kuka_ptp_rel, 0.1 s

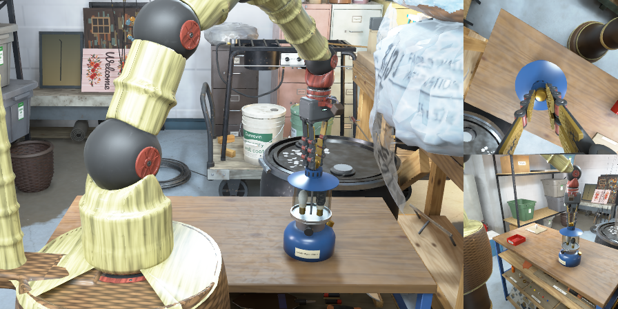R joints 32 31 25 72 0 52 -70, 614 -362 283, 1 0 -100, -61 79 -1, 23. Torso joints 415. Camera -780 -264 810, 93 9 -35, 10 -100 1

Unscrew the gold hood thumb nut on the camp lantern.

PTP_REL {A1 -0.05, A2 0.21, A3 -0.11, A4 -0.22, A5 -0.11, A6 0.28, A7 -11.09}
GRIP(15.5)
